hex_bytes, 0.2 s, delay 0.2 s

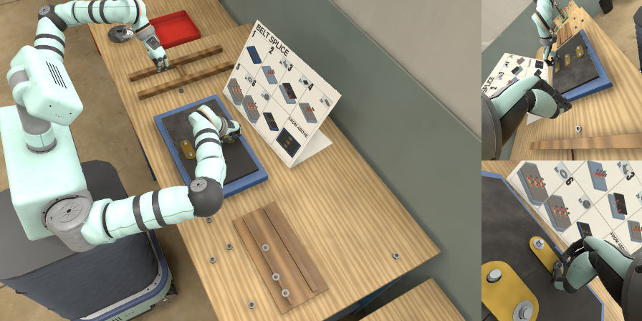R -31 991 744, 0 100 0, 82 0 57, 7, tips 14 24 91, 16 50 91, 6 36 60. L -276 884 965, -1 100 0, -78 -1 63, 0, tips 11 -40 102, 18 -37 104, 3 -41 105. Base. Camera 1887, 0 83 55, 100 0 0

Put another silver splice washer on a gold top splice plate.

800800800800800800F07800800800800800800800800800800800800800800800FFF800800800800800800800800800800800800
